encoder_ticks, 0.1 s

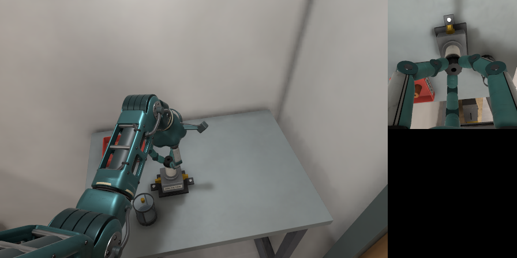R joints 39 26 76 -12 -64 -161, 464 -341 129, 0 0 -100, -55 84 0, 20, tips 0 -16 150, 17 10 152, -18 10 152. Torso joints 844. Base. Camera 13 -185 716, 63 -33 -71, -47 -88 -1
2497,2347,2914,1912,1318,215,20,0,-16,150,17,10,152,-18,10,152,844,0,0,2048

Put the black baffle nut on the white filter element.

2509,2342,2923,1966,1330,134,6,0,5,138,-14,-8,128,14,-8,129,844,0,0,2048
